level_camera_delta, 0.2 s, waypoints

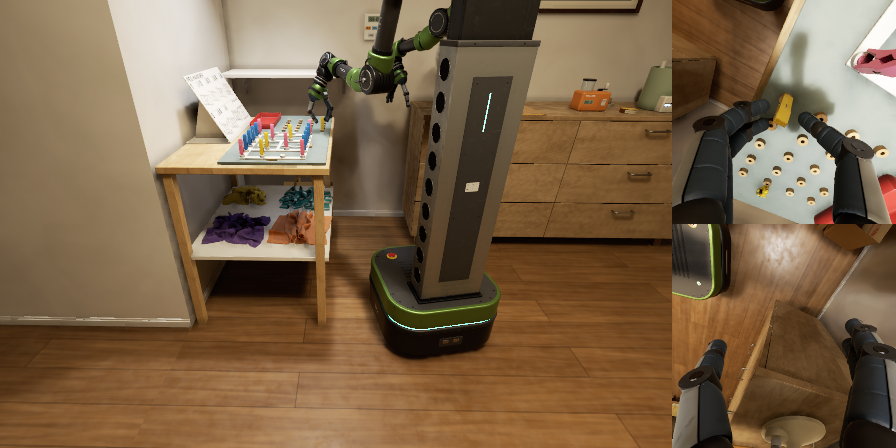R 316 321 1876, 6 100 3, -50 0 86, 126, tips 0 -75 146, 12 74 147, -12 74 147. L -66 360 1662, 10 99 4, -92 11 -37, 31, tips 0 25 145, 12 -24 147, -12 -24 147. Base. Camera 1188, 0 48 88, 100 0 0

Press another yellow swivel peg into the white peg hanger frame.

R500500500500501500500 L500501500500500500501t500500500i500500500m500500500 B500500500
